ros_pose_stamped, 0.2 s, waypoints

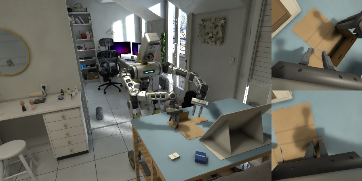R 571 -23 40, 35 -7 -93, -7 -100 4, 16. L 594 143 77, 17 -41 -90, -91 -41 1, 36. Base. Camera 1468 -689 724, -87 35 -35, 39 92 -6
right_pose: {position: {x: 0.5714, y: -0.0227, z: 0.0402}, orientation: {x: 0.983, y: -0.033, z: 0.179, w: 0.029}}
right_gripper: {position: 0.0163}
left_pose: {position: {x: 0.5937, y: 0.1426, z: 0.0771}, orientation: {x: 0.817, y: -0.530, z: 0.186, w: 0.129}}
left_gripper: {position: 0.0358}
base: {forward: 0.0000, left: 0.0000, turn_left: 0.000}

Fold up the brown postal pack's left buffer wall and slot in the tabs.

right_pose: {position: {x: 0.5718, y: -0.0214, z: 0.0314}, orientation: {x: 0.983, y: -0.033, z: 0.177, w: 0.023}}
right_gripper: {position: 0.0003}
left_pose: {position: {x: 0.5942, y: 0.1650, z: 0.0772}, orientation: {x: 0.859, y: -0.465, z: 0.184, w: 0.111}}
base: {forward: 0.0001, left: 0.0001, turn_left: 0.000}
